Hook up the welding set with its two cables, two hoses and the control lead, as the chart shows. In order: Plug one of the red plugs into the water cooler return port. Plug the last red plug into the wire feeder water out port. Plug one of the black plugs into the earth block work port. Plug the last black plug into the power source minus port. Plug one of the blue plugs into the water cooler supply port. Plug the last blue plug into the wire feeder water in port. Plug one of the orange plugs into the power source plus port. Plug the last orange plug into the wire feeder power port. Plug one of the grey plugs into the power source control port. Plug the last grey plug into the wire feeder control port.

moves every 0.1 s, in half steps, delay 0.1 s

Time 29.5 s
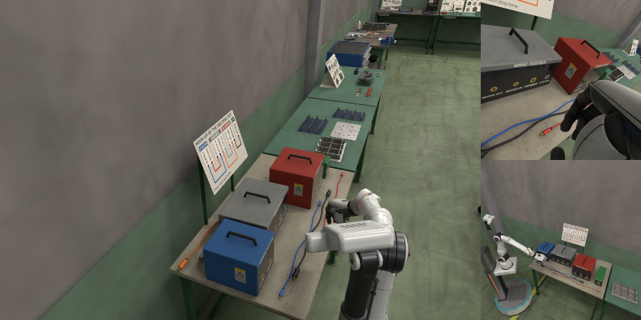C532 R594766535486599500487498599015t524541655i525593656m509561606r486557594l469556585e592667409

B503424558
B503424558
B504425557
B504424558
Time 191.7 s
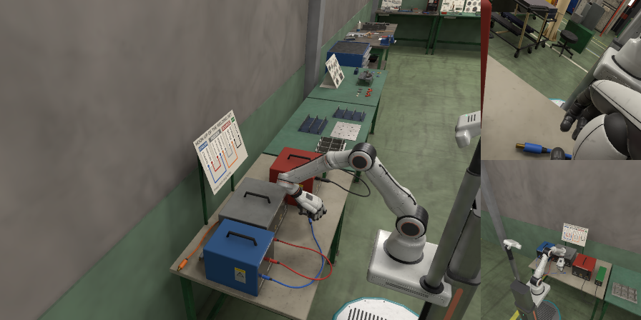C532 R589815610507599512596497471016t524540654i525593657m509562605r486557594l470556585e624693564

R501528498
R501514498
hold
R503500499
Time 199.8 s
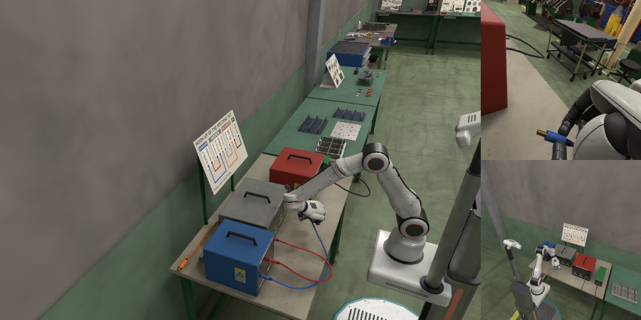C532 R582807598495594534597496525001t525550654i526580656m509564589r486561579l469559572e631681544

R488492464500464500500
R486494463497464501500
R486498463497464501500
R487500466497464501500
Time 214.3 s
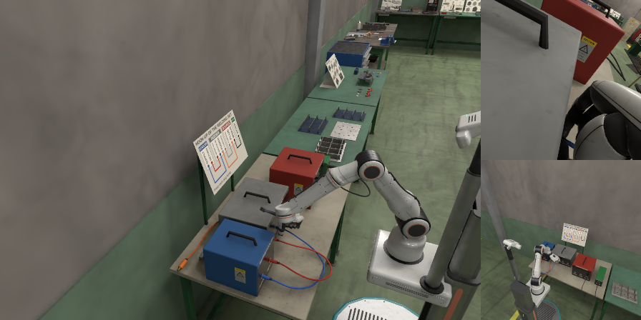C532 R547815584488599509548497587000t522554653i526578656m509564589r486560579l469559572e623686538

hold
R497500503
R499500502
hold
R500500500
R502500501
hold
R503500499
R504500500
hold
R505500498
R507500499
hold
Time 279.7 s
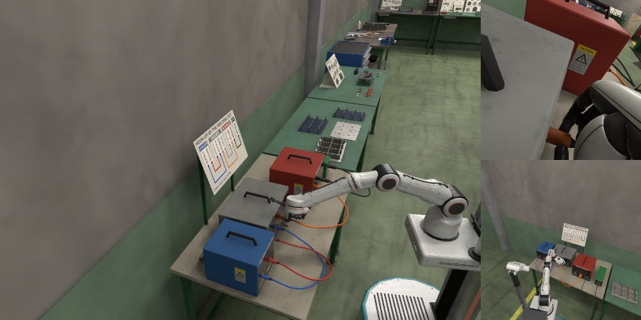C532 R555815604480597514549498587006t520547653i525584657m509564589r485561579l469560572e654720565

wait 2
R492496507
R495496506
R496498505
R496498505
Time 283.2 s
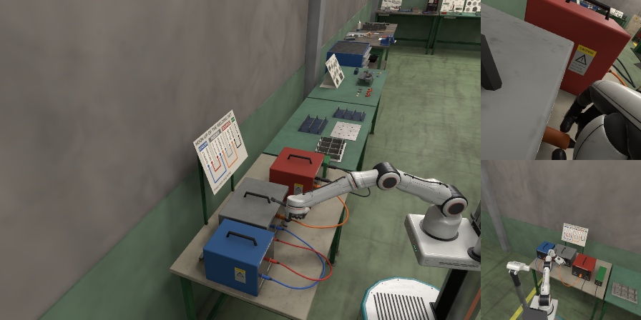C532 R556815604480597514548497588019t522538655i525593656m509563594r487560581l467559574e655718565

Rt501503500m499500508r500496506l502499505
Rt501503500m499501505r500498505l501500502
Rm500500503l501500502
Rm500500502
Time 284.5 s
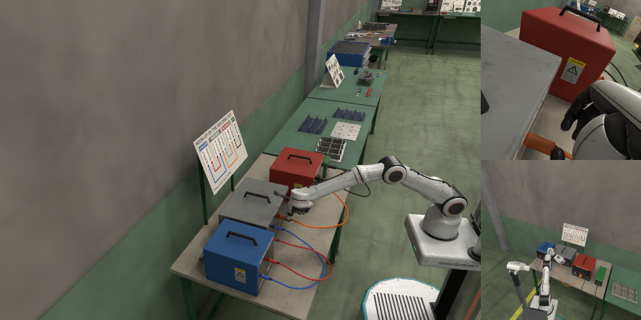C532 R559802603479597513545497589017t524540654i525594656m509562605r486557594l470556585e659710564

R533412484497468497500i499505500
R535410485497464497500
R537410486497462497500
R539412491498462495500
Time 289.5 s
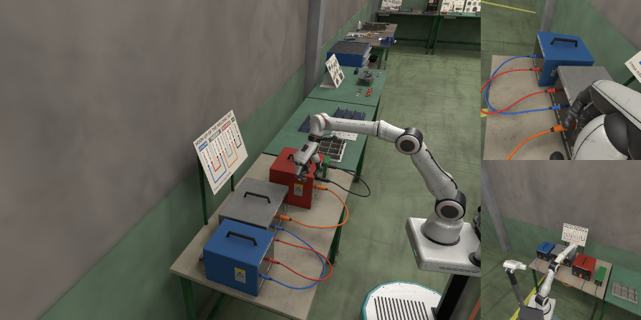C532 R583754613524596488413516454026t523534654i524600656m509562605r486557594l470556585e683688588

B505539483
B506543482
B506547479
B507551478
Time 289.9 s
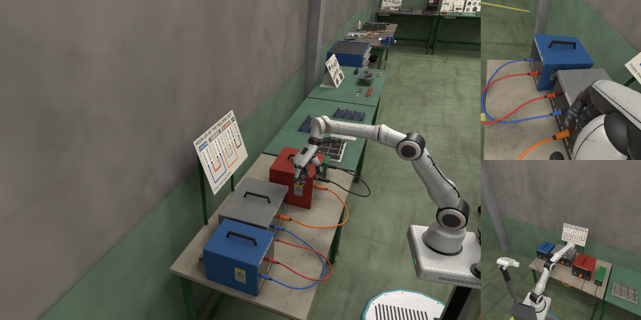C532 R580755605523596487410516458026t523534654i524600656m509562605r486557594l470556585e680688576

B507554476
B508557475
B509561473
B509564472
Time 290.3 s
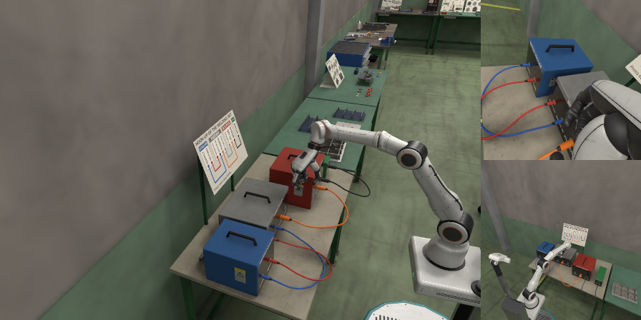C532 R577754594522596485408516465026t523534654i524600656m509562605r486557594l470556585e674688558

B509566471
R503498497 B510568470
B510570469
B510572469
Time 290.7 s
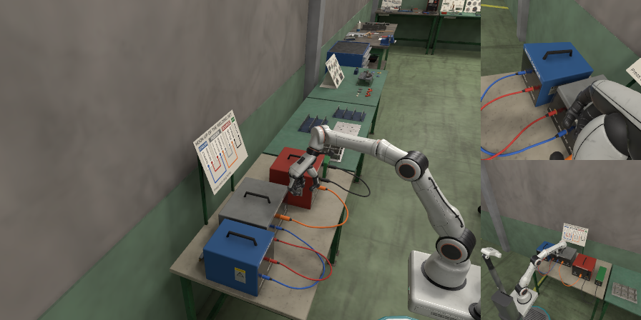C532 R571755582520596483405516474026t523534654i524600656m509562605r486557594l470556585e665688537

B511573468
B511574468
B511575467
B511574468
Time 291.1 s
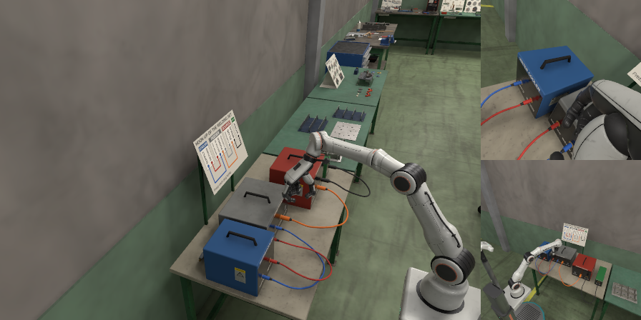C532 R563755568519596481403516483026t523534654i524600656m509562605r486557594l470556585e652688515

B511573468
B510572468
B510573468
B510571469
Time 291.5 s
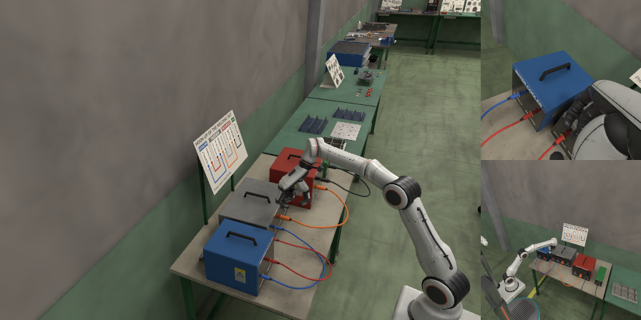C532 R555755556517596480402516493026t523534654i524600656m509562605r486557594l470556585e638688494

B510569470
B510567470
B509564472
B509561473
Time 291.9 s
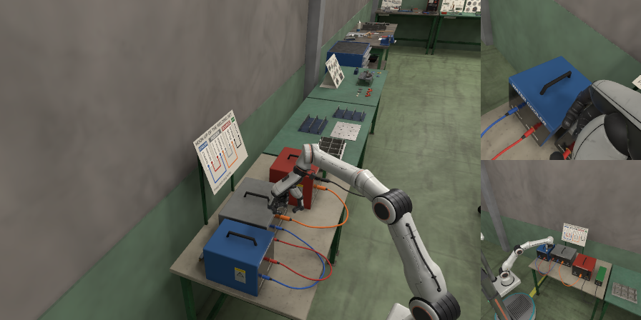C532 R545755545515596478401516502026t523534654i524600656m509562605r486557594l470556585e623688476

B508559474
B508555476
B507551478
B506547479
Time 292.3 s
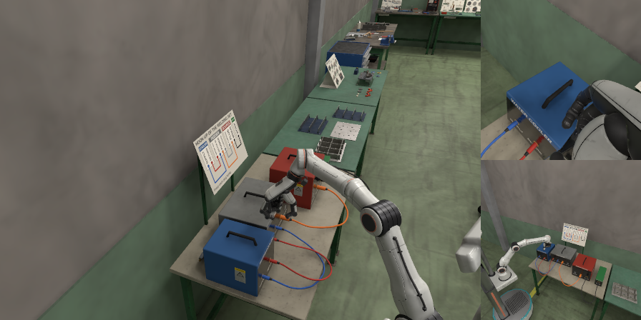C532 R537754537513596477402516509026t523534654i524600656m509562605r486557594l470556585e608688462

B506543481
B505539483
B504534485
B504530487
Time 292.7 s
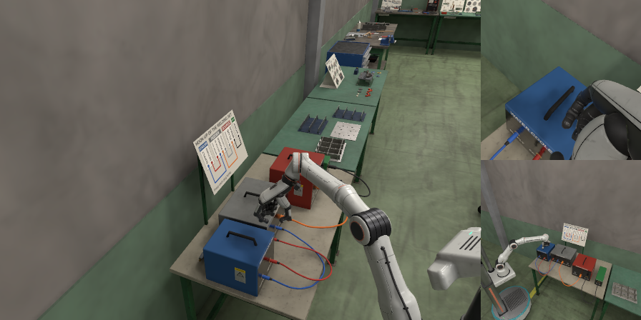C532 R530755531512596476402516514026t523534654i524600656m509562605r486557594l470556585e597688452

B503525489
B502520491
B502514494
B502509496
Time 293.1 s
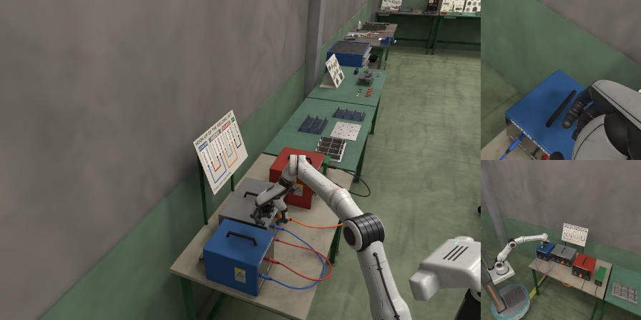C532 R527755528511596476403516517026t523534654i524600656m509562605r486557594l470556585e590688446

B501505498
B502504499
B507508497
B514514494
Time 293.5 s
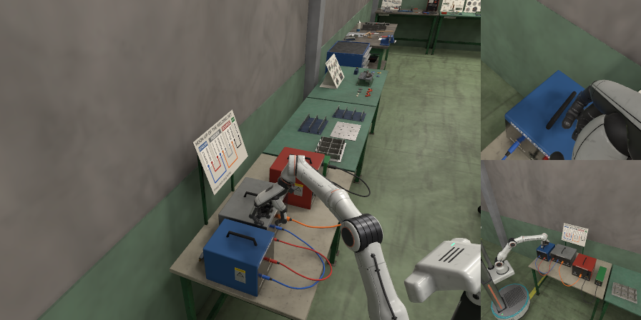C532 R525754528511596476403516518026t523534654i524600656m509562605r486557594l470556585e588688445

B521521492
B527528490
B531533488
B536538486
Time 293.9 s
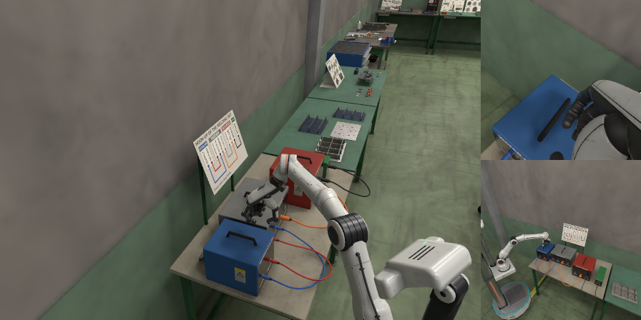C532 R515755531510596476403515521026t523534654i524600656m509562605r486557594l470556585e577688446

B540542484
B544545482
B547548481
B547548482
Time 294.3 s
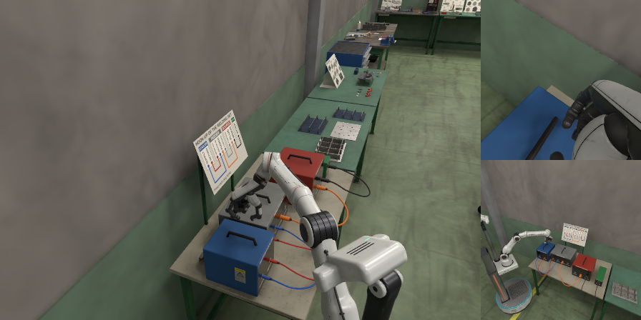C532 R497755538509596475405516526026t523534654i524600656m509562605r486557594l470556585e556688450

B548549481
B548550481
B547549482
B545546482
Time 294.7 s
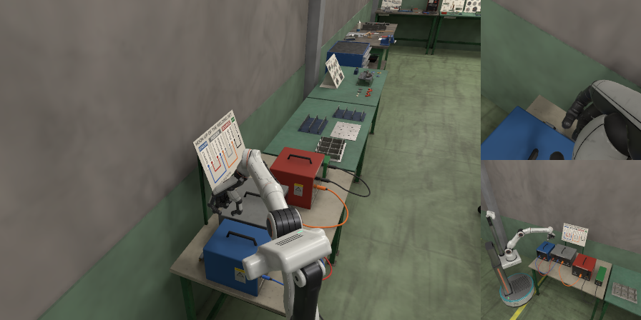C532 R476755546508596475406516531026t523534654i524600656m509562605r486557594l470556585e530688455

B542543483
B538540485
B534536487
B529530489
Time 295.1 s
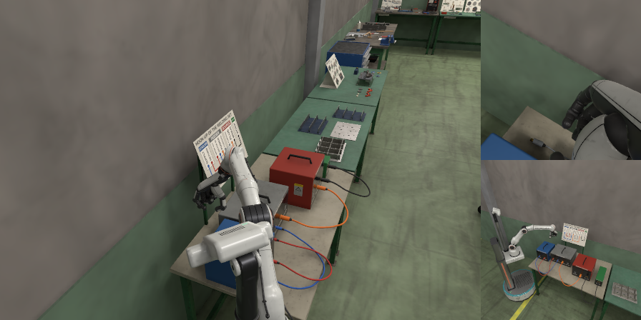C532 R459755555507596474408516535026t523534654i524600656m509562605r486557594l470556585e508688461

B523523491
B516517493
B510511495
B504505498
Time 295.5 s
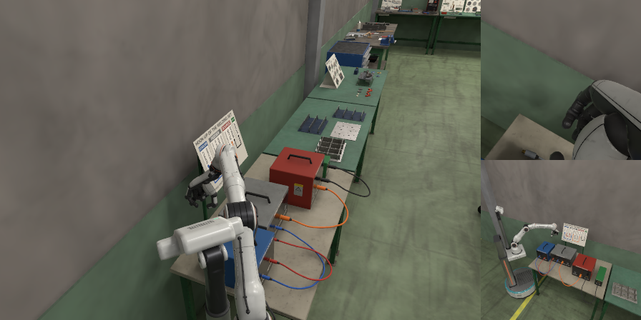C532 R451755559506596474409516538026t523534654i524600656m509562605r486557594l470556585e495688465

hold
hold
hold
hold
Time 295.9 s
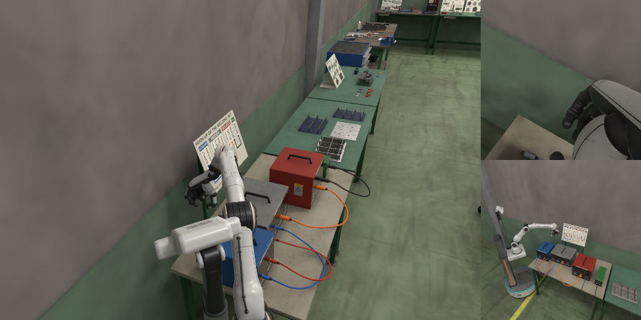C532 R450754559506596474409516538026t523534654i524600656m509562605r486557594l470556585e494688465

hold
hold
R499506497
R496518498
R492534499
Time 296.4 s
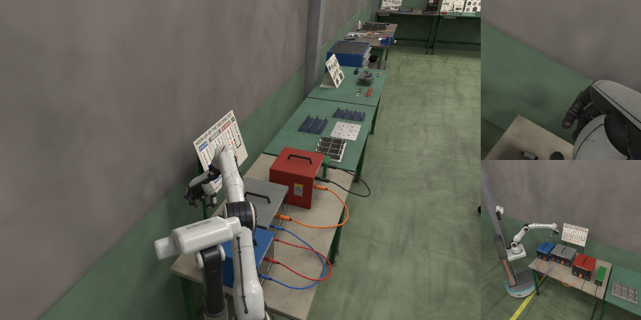C532 R450755560506596474409516538026t523534654i524600656m509562605r486557594l470556585e494688465

R489548500
R487566501501500498500
R482580501
R479592502501498498500
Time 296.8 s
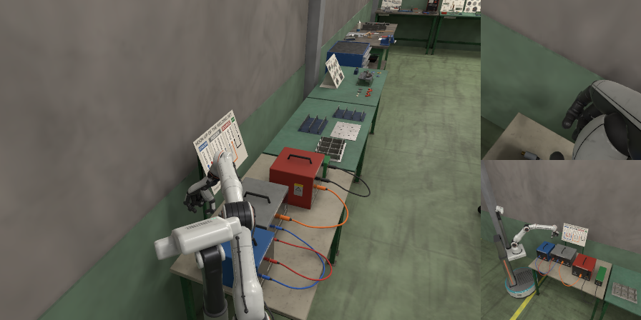C532 R448766560506596474409516538026t523534654i524600656m509562605r486557594l470556585e493689467

R481596503501498498500
R487598501
R489598500
R496600498
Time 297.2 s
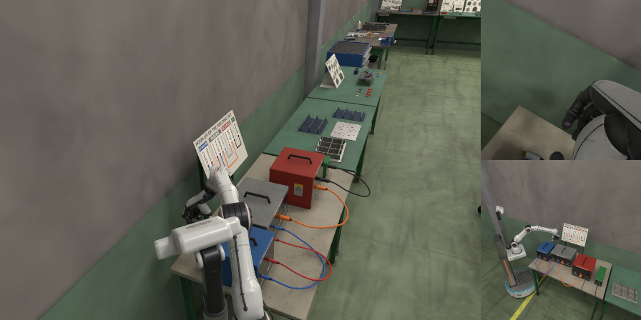C532 R444787561508596473409518537026t523534654i524600656m509562605r486557594l470556585e490694472

R501600498
R503590497
R503578497
R505562498
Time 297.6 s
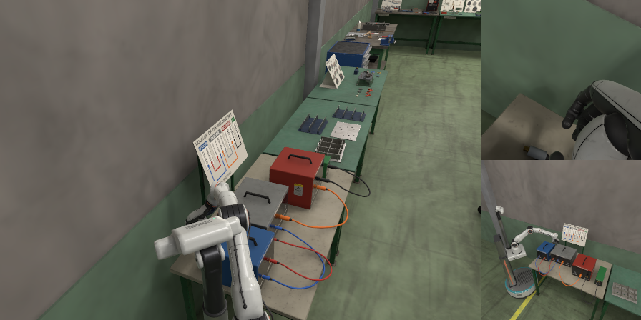C532 R443808560508596473409518536026t523534654i524600656m509562605r486557594l470556585e489700477

R505548498
R503528499
R501514498
R501504498
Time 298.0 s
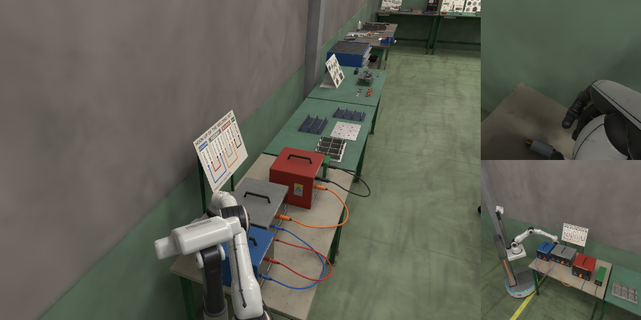C532 R444819560508596473409518537026t523534654i524600656m509562605r486557594l470556585e488704480

hold
hold
hold
Rt501504500i500497500
R502500495t501505500i500498500
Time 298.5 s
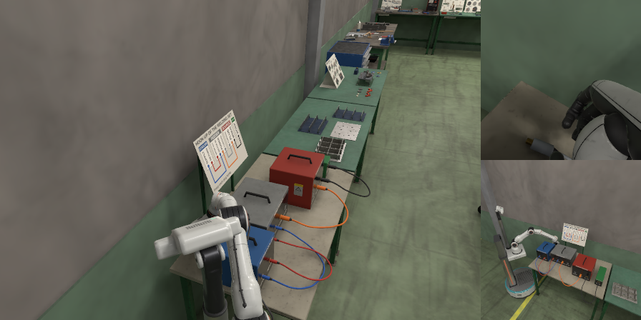C532 R444820560508596474409518537026t523534654i524600656m509562605r486557594l470556585e488704480

R504504491t501509498i501494498m500500497r500500498l500500498
R504506491500502500500t499500500i500499500m500500501r499500500l500499500
R504506491t500503499i501495498m500500498r500500498l500500498
R504506491t500497501i500500501m500500502r500500501l500500501
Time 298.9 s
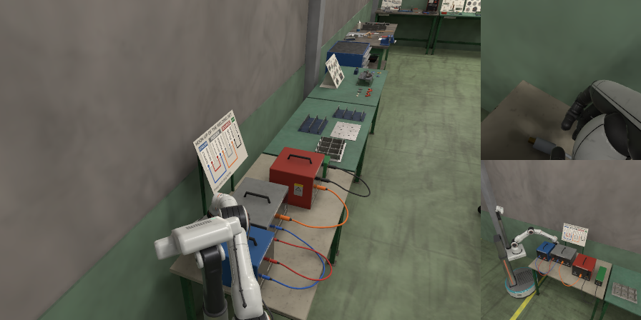C532 R444821559508596474409518537016t524541653i524595655m509562604r486557593l470555584e488703479

R503508493t500501500i500497500m500500499r500501500l500501500
R502510495t500497501i500501501m500500502r500500502l500500501
R502510496
R502510496
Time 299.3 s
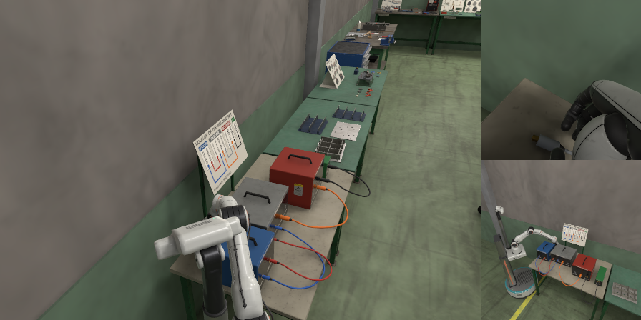C532 R445823558508596474409518538017t524539654i524594656m509562604r486557593l469556584e489703479

R501510498
R501510498
R501508498
R501508498
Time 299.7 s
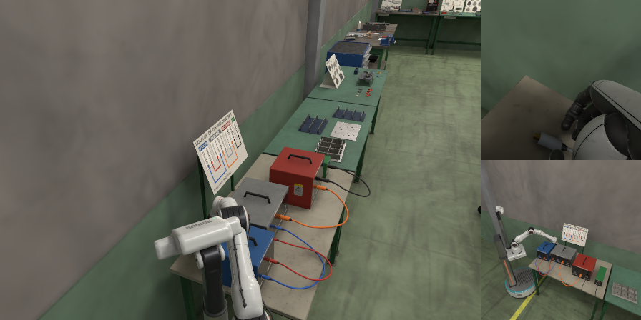C532 R445826558508596474409518538019t524537655i524595656m509562606r486557594l469555584e488704480

R501510498
R501510498
R501510498
R501510498
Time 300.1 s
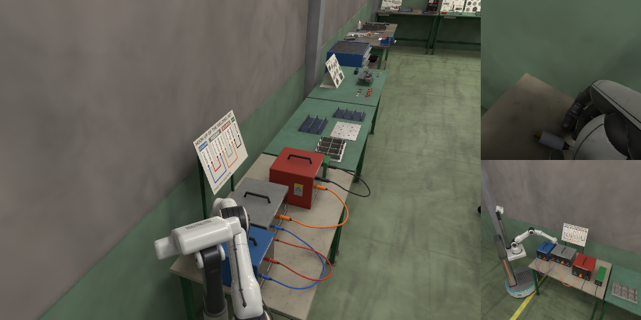C532 R445828557508596474409518538019t524537655i524595656m509562606r486557594l469555584e488705481

R500510500
R501512498
R502516496
R503518493
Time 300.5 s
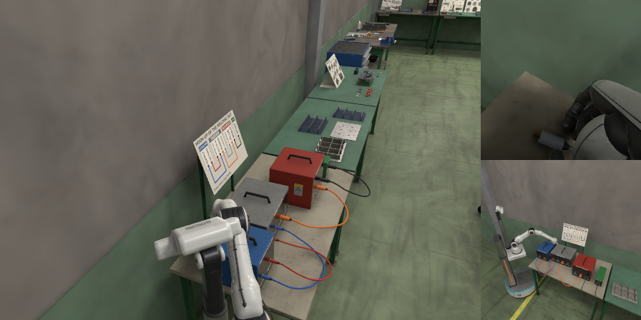C532 R444829558508596475409517538019t524537655i524595656m509562606r486557594l469555584e488707481

R504518491
hold
R505518489t501504500i500498500
Rt500507500i500495500
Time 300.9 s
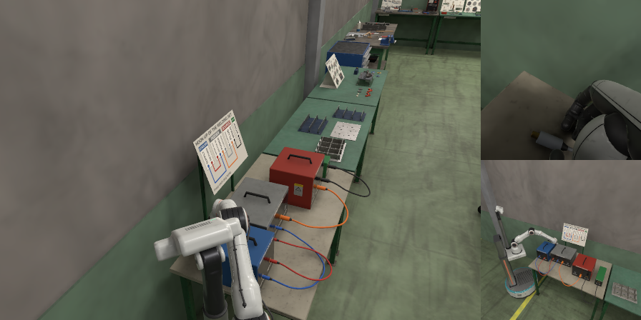C532 R444829559507597476409517538019t524537655i524595656m509562606r486557594l469555584e488707482

Rt500506500
Rt500503500i500495500
Rt500496500i501495500
Ri501495500
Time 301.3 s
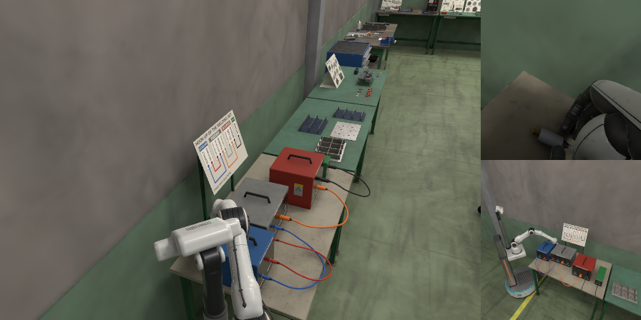C532 R444829559507597476409516538010t524544655i525590656m509562605r486557594l469555584e488707482

Ri501495500
Ri500495500
Ri500495500
Ri500495500
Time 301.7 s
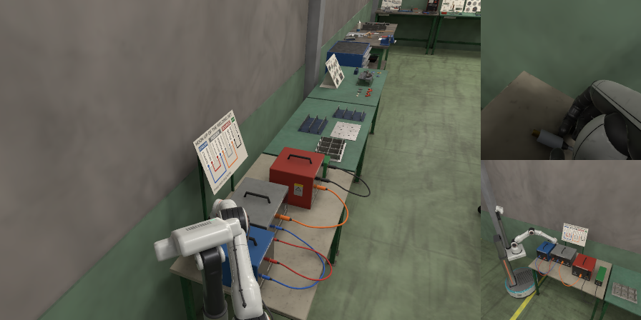C532 R444829559507597476409516538012t524539655i526584657m509562605r486557594l469555584e488707482

Ri500495500
Ri501495500
Ri501495500
Rt500503500i500498500
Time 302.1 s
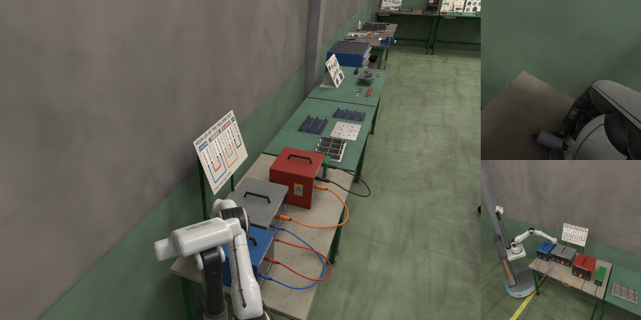C532 R444829559507597476409516538009t524539655i526578657m509562605r486557594l469555584e488707481

Rt501510498i501495497m500500499r500500498l501500499
Rt502518495i502488493m500500496r500500496l501501497
Rt503523491i504482488m500499495r500500496l501501496
Rt503524490i504480487m500500495r500500496l501501496
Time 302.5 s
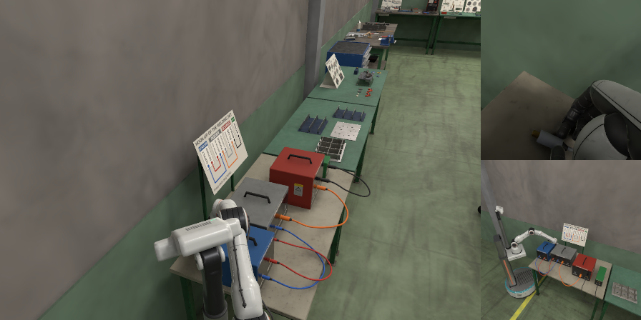C532 R444829559507597475409517538005t524543655i526577657m509562603r486557591l470556582e488707481

Ri505479487m500500495r500500496l501501497
R505520489m500500496r500500496l501501497
Rm500500496r500501496l500501497
R502500501500500500500t503524489m500500496r499501496l500500497
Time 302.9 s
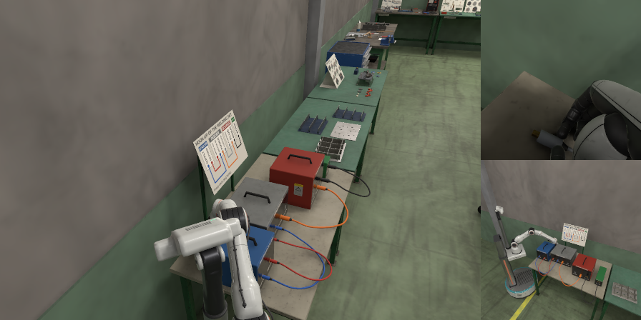C532 R444829559507597475409517538004t524543655i526577657m509561597r486557586l470557578e488707481

Rm500500496r499501496l500501497
Rm500500496r499501496l500501497
hold
Rt502524489m500501497r500502498l500501498
